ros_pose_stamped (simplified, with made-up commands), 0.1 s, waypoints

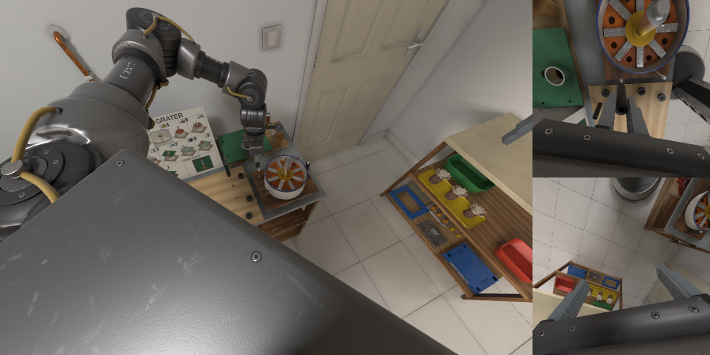R 577 -290 537, 0 0 -100, 0 100 0, 110. L 473 308 212, 0 0 -100, -79 -61 0, 17. Base. Head 32 59. Camera 108 36 814, 43 27 -86, 53 -85 0
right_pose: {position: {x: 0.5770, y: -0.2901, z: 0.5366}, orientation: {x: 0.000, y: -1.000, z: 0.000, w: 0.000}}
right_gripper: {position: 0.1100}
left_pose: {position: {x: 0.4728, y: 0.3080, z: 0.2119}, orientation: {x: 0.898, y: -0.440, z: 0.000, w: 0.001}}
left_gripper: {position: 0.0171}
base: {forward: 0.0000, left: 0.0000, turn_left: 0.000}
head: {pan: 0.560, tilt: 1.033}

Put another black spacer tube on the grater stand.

right_pose: {position: {x: 0.5766, y: -0.2900, z: 0.5370}, orientation: {x: 0.000, y: -1.000, z: 0.000, w: 0.000}}
left_pose: {position: {x: 0.4771, y: 0.3040, z: 0.1967}, orientation: {x: 0.898, y: -0.440, z: 0.000, w: 0.001}}
left_gripper: {position: 0.0091}
base: {forward: 0.0003, left: 0.0001, turn_left: 0.000}
head: {pan: 0.558, tilt: 1.033}
